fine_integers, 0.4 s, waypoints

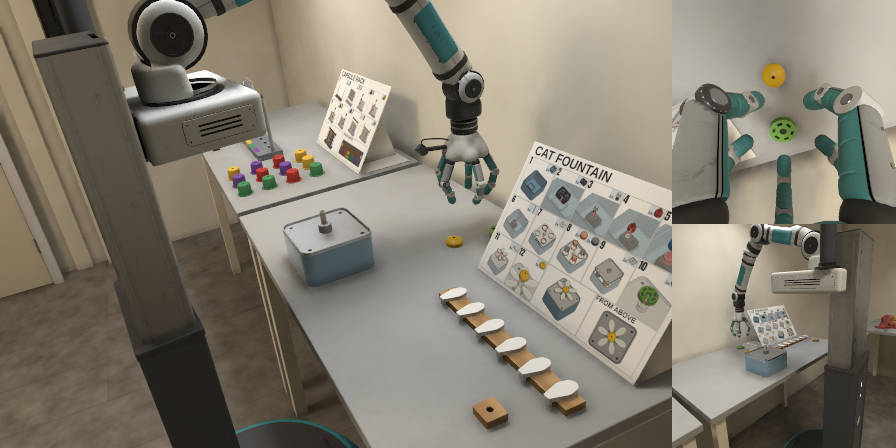R 639 -45 129, 0 0 -100, 99 14 0, 75, tips 0 -46 146, 43 -14 146, 27 37 146, -27 37 147, -43 -14 147. Base. Camera -122 -983 686, 36 82 -45, 87 -46 -14
63885,-4547,12880,-20613,-23647,9,7513,0,-4577,14647,4316,-1397,14632,2681,3676,14647,-2656,3686,14659,-4300,-1399,14677,0,0,0

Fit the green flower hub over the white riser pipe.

70323,-8345,8618,-20588,-23763,-33,7509,0,-4585,14645,4329,-1395,14626,2655,3614,14628,-2649,3629,14634,-4311,-1399,14671,2,50,1
